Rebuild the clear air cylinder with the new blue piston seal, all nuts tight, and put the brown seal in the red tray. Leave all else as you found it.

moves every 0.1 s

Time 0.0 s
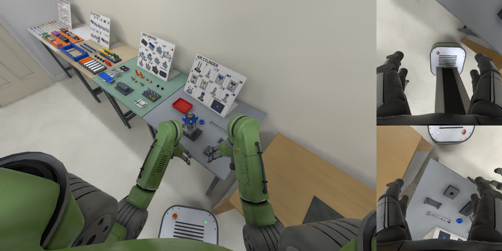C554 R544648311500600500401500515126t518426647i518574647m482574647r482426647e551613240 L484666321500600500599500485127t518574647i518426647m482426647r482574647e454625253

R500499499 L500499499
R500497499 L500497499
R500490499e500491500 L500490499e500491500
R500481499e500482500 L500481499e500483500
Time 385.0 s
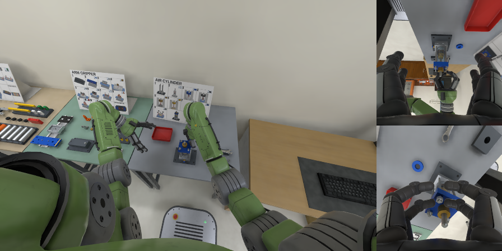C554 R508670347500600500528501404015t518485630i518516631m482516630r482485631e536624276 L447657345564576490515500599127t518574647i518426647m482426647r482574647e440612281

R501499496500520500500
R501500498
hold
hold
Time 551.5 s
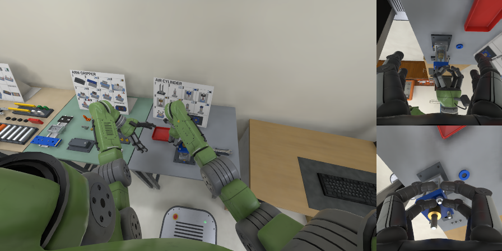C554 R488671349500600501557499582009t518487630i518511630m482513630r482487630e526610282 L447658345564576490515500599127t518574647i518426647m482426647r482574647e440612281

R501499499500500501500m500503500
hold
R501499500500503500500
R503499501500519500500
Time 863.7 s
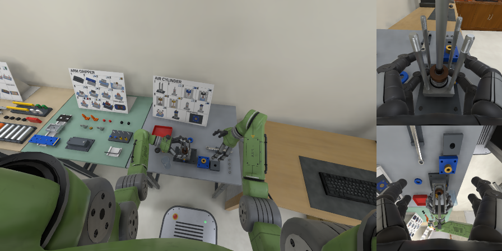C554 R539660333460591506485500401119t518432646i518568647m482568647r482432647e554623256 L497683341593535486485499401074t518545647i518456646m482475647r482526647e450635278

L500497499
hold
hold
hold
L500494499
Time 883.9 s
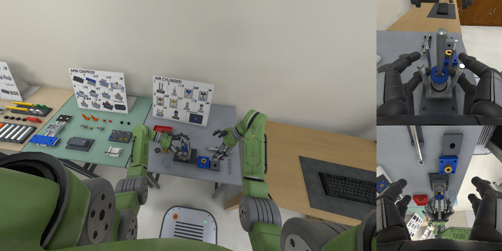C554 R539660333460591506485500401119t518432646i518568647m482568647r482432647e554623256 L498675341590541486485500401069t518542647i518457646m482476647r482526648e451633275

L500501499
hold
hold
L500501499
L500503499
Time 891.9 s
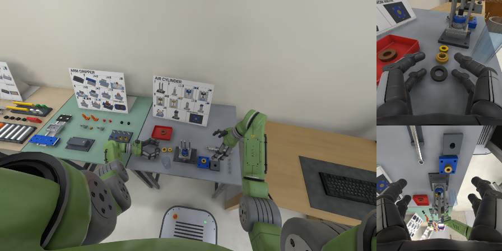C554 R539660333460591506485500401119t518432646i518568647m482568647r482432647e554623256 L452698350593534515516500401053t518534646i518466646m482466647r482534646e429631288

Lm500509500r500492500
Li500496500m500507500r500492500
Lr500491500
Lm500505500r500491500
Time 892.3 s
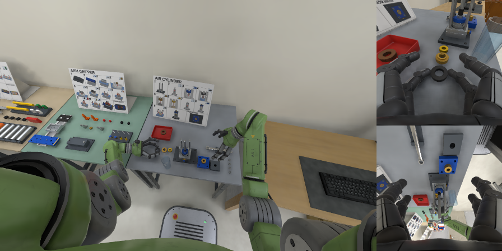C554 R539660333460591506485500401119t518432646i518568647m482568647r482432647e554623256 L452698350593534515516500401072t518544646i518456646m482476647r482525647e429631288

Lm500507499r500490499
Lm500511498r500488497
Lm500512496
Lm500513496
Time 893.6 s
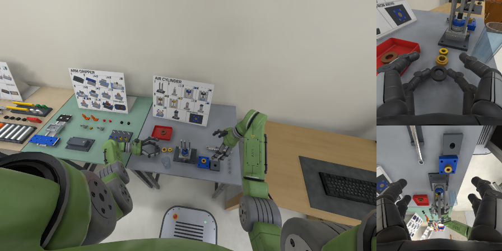C554 R539660333460591506485500401119t518432646i518568647m482568647r482432647e554623256 L451695350593535515516500401073t518544646i518456646m482476647r482523648e430632286

L501499499
hold
L501496499
L501491499
L501482499
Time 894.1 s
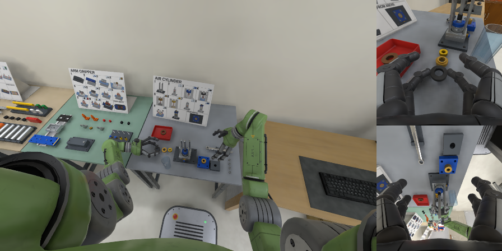C554 R539660333460591506485500401119t518432646i518568647m482568647r482432647e554623256 L452694350593535515516500401073t518544646i518456646m482476647r482523648e431632285

L501475499e508503489
L502471498
L504469498500501500500
L509469498500502499500
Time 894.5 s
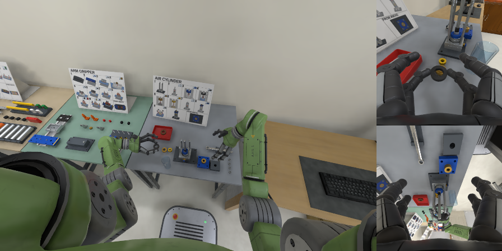C554 R539659333460591506485500401119t518432646i518568647m482568647r482432647e554623256 L452683349592535515516500401073t518544646i518456646m482476647r482523648e434632280

L514470498500503499500
L519473497500504499500
L521474497500505499500
L522475495500505499500
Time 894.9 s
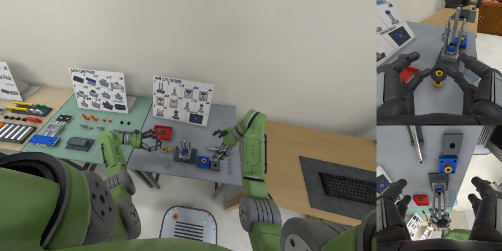C554 R539659334460591506485500401119t518432646i518568647m482568647r482432647e554623256 L459671349593535510511499401073t518544646i518456646m482476647r482523648e439630277

L522475495501505499500
L523475496500505499500
L523474497500505499500
L523475496500505499500
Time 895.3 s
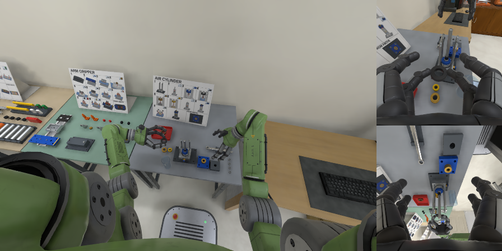C554 R539659334460591506485500401119t518432646i518568647m482568647r482432647e554623256 L468661347594535504505500400073t518544646i518456646m482476647r482523648e442628275

L523475495500505499500
L523476495500505500500
L524477496500505500500
L525482495500506499500
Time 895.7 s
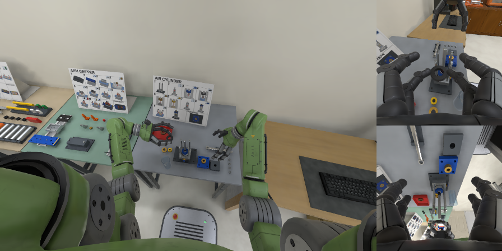C554 R539659334460591506485500401119t518432646i518568647m482568647r482432647e554623256 L478651345594535498498500400073t518544646i518456646m482476647r482523648e446626274

L527486494500506499500
L530491493500506499500
L531495492500506500500
L528500492500505500500
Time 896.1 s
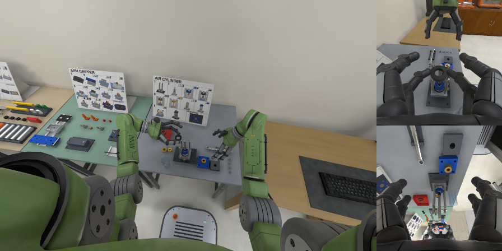C554 R539659334460591506485500401119t518432646i518568647m482568647r482432647e554623256 L490647343593535490489499401073t518544646i518456646m482476647r482523648e449625273

L523503494500504500500
L515504496
L507503497501501499500
L502502498
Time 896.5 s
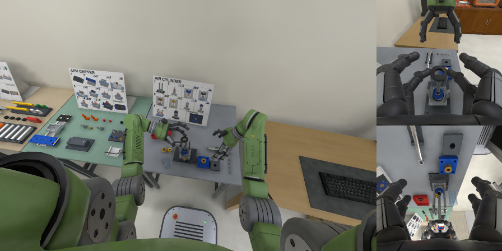C554 R539659334460591506485500401119t518432646i518568647m482568647r482432647e554623256 L497649341593535486485500401073t518544646i518456646m482476647r482523648e450626273

hold
L500499499500500500500
hold
L500500499
L500501499
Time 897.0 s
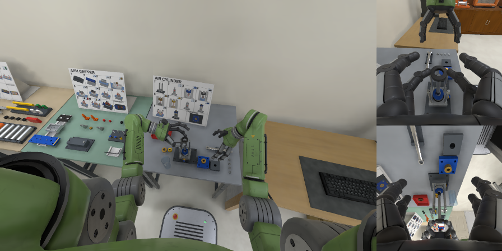C554 R539659334460591506485500401119t518432646i518568647m482568647r482432647e554623256 L497649341593534486485500401073t518544646i518456646m482476647r482523648e450626273

L499502499
L499504499
L499506499
Re500499501 L500509499e500506501
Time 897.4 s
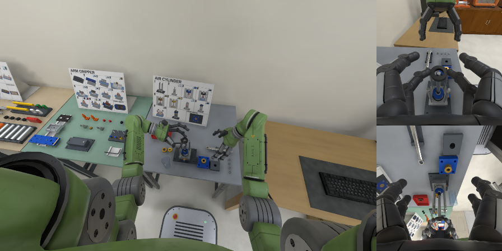C554 R539659334460591506485500401119t518432646i518568647m482568647r482432647e554623256 L497651341593534486485500401073t518544646i518456646m482476647r482523648e450627273

L500511499
L500514499
L500516499
L500519499
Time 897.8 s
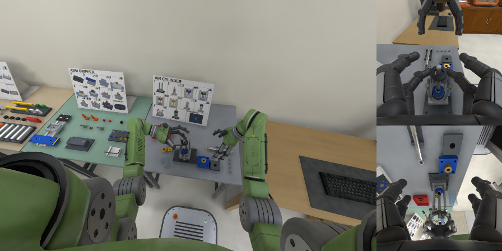C554 R539659334460591506485500401119t518432646i518568647m482568647r482432647e554622256 L497656341593534486485500401073t518544646i518456646m482476647r482523648e450629273

L500519499
L500519499
L500519498
L500519499
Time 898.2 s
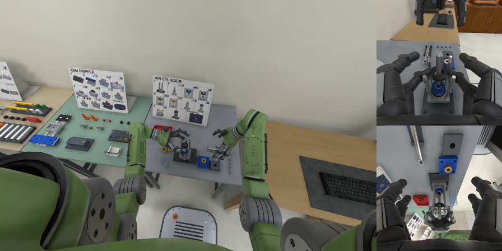C554 R539659334460591506485500401119t518432646i518568647m482568647r482432647e554622256 L497666341593534486485500401073t518544646i518456646m482476647r482523648e450630274

L500519499
L500519499
L500518499500500501500
L500515499
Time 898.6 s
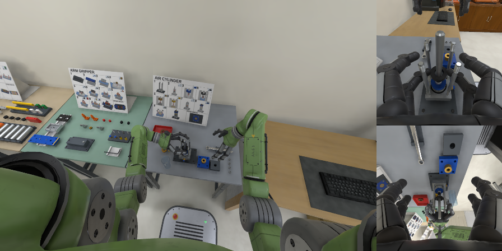C554 R539659334460591506485500401119t518432646i518568647m482568647r482432647e554622256 L497673341593534486485500401073t518544646i518456646m482476647r482523648e450632276

L500511499
L499509499
L499507499
L500508499
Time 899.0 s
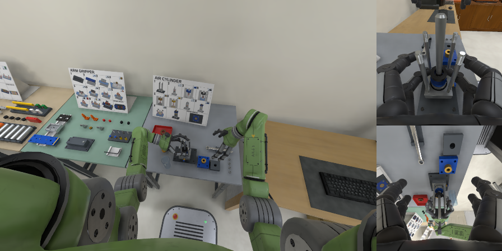C554 R539659333460591506485500401119t518432646i518568647m482568647r482432647e554622256 L496678341593534486485500401073t518544646i518456646m482476647r482523648e450633277

L501507499
L501506499
L500505499
L500504499
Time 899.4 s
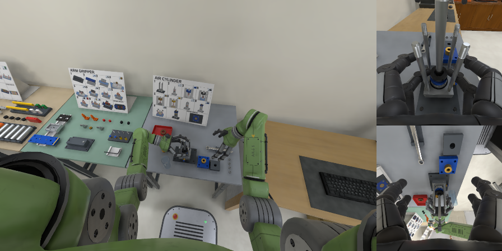C554 R539659333460591506485500401119t518432646i518568647m482568647r482432647e554622256 L497680341593535486485500401073t518544646i518456646m482476647r482523648e450633277

L500504499
L500503499
L500502499
L500501499
hold
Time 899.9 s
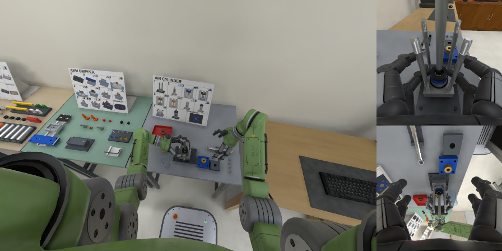C554 R539659334460591506485500401119t518432646i518568647m482568647r482432647e554622256 L497682341593535486485500401073t518544646i518456646m482476647r482524648e449634278

L500501499
hold
Lm500502499r500498499
L500500499m500501500r500499500
L500499499m500499500r500501500
Lt500502500i500498500m500499500
Lt500503500i500497500m500498500r500501500
Lt500504500i500496500m500498500r500502500
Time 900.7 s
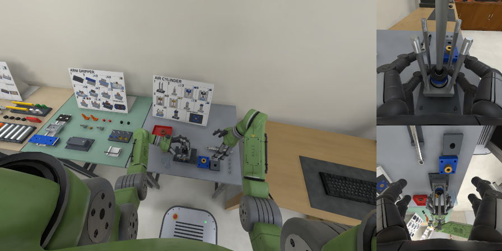C554 R539659333460591506485500401119t518432646i518568647m482568647r482432647e554622256 L497682341593535486485500401076t518546646i518454646m482474647r482526648e450633278

Lt500506500i500494500m500493500r500506499
Lt500504500i500496500m500488499r500511499
L500499499t500501500i500499500m500485499r500514499
Lt500497500i500502500m500487499r500514499
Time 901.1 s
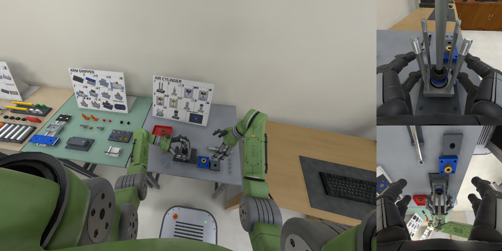C554 R539659333460591506485500401119t518432646i518568647m482568647r482432647e554622256 L497681341593535486485500401085t518550646i518450646m482464647r482535647e450633278

Lt500496500i500504500
Lt500495500i500504500
L498497499t500496500i500504500m500499500r500502500
L495494499i500503500
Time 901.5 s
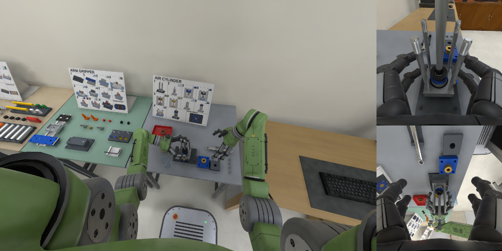C554 R539659333460591506485500401119t518432646i518568647m482568647r482432647e554622256 L496681341593535486485500401076t518545646i518454646m482456646r482544647e449633278

L489490500500499499500
L485487501500498499500
L480487503500497499500
L477489504500495498500
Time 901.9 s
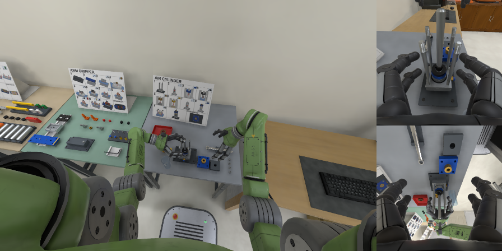C554 R539659333460591506485500401119t518432646i518568647m482568647r482432647e554622256 L490677342593534488488500401073t518544646i518456646m482456646r482544647e448632277

L475491504500494498500
L476492503500494498500
L485495502500496499500
L495498500
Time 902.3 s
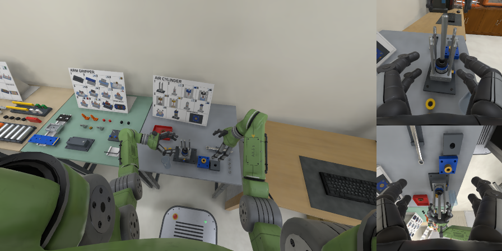C554 R539659334460591506485500401119t518432646i518568647m482568647r482432647e554622256 L482674344595532495495500400073t518544646i518456646m482456646r482544647e445632276

hold
hold
hold
L490500502500497499500t500497500i500503500m500503500r500497500
L480501504500494498500t500491500i500509500m500509500r500492500
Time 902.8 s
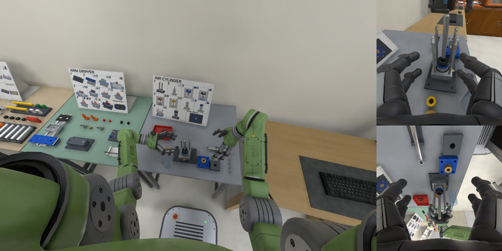C554 R539659334460591506485500401119t518432646i518568647m482568647r482432647e554622256 L478674345595531499498500400070t518543646i518457646m482457646r482543647e445631276

L475506505500493498500t500499500i500502500m500502500r500498500
L477511505500493498500t500493500i500511499m500511499r500489499
L478513505500493498500t500498500i500502500m500502500r500498500
L478514505500493498500t500495500i500505500m500505500r500495500
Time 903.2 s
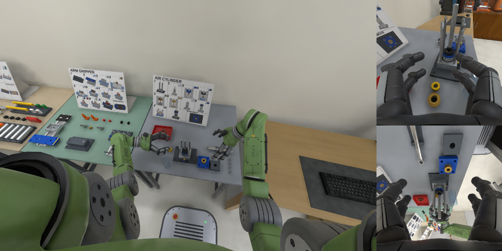C554 R539659334460591506485500401119t518432646i518568647m482568647r482432647e554622256 L469678348596527508508500400056t518536646i518465646m482465646r482536646e441632278

L480515504500493499500t500499500r500498500
L483517503500494500500t500490498i500516497m500515497r500484497
L489520502501496500500t500498500i500502500m500502500r500498500
L493523501t500494499i500508499m500508499r500492499
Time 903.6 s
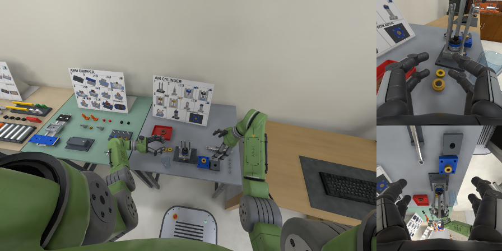C554 R539659334460591506485500401119t518432646i518568647m482568647r482432647e554622256 L463686350596526515515500401043t518531646i518472645m482472645r482528646e437633281

L498524500500499500500t500502501i500494501m500494501r500506501
L500523500i500496501m500495501r500504501
L500518500t500503501
L500511499
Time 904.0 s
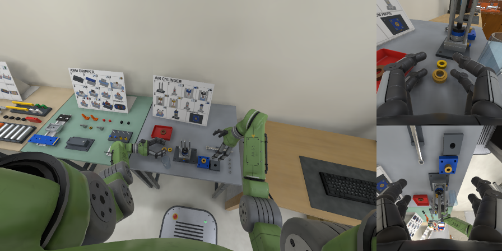C554 R539659333460591506485500401119t518432646i518568647m482568647r482432647e554622256 L462695350596525515516499401048t518532646i518468646m482468646r482532647e433632287

hold
hold
hold
L502501498
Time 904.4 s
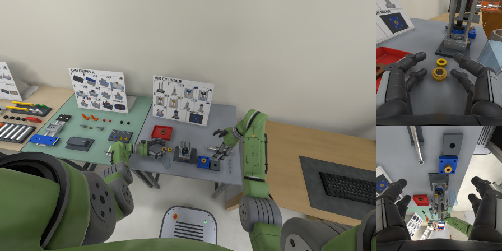C554 R539659333460591506485500401119t518432646i518568647m482568647r482432647e554622256 L462696350595526515516500401049t518532647i518468646m482467646r482532647e433632287

L503503498
L502503498
L501502499
L500501499
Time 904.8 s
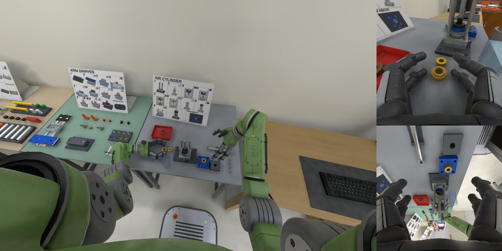C554 R539659333460591506485500401119t518432646i518568647m482568647r482432647e554622256 L463697349595526515516500401049t518532647i518468646m482467646r482532647e433632287

hold
hold
Lt500510500i500489500m500508500r500491500
Lt500512500m500508501r500492500
Li500489500m500506501r500494500
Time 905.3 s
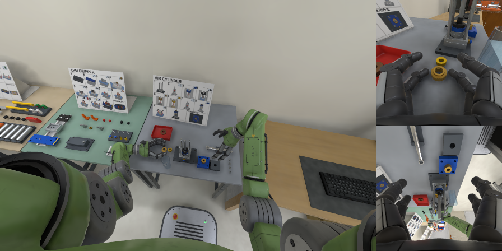C554 R539659334460591506485500401119t518432646i518568647m482568647r482432647e554622256 L463697350595526515516500401067t518542647i518460647m482473647r482526647e433632288

Lm500499501r500501501
Lm500495501r500506501
Lm500493501r500507501
Lm500492501r500507501
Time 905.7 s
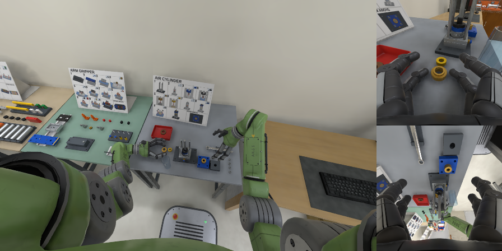C554 R539659334460591506485500401119t518432646i518568647m482568647r482432647e554622256 L463697350595526515516500401073t518544647i518456647m482470648r482530648e433632288

hold
hold
hold
L501498499
L501496499
